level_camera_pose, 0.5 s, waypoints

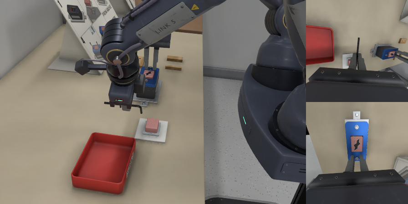R 19 450 905, 0 100 0, -100 0 5, 15. L -40 433 649, 4 91 42, 11 -42 90, 4. Base. Camera 521, 3 54 84, 100 -6 0
R505612476500600500400500505015 L490608412504591542511458590004 B500500500

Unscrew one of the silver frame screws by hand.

R505612476500600499456501590015 L490608412504591542511458590000
